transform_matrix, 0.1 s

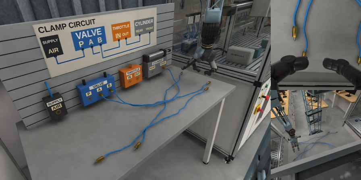R 310 -569 98, 7 -19 -98, 99 -13 9, 26, tips 0 -26 158, 30 117 164, 0 23 160, -30 123 158. Base. Camera 60 429 555, 54 -67 -51, -80 -59 -6
matrix: 0.142 0.987 0.069 0.310 0.973 -0.127 -0.191 -0.569 -0.180 0.094 -0.979 0.098; gripper: 0.026; thumb: 0.000 -0.026 0.158; index: 0.030 0.117 0.164; middle: 0.000 0.023 0.160; ring: -0.030 0.123 0.158
base: 0.000 0.000 0.000

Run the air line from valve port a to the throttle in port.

matrix: 0.261 0.964 0.053 0.284 0.949 -0.247 -0.195 -0.603 -0.175 0.101 -0.979 0.077; index: 0.030 0.121 0.160; ring: -0.030 0.125 0.157
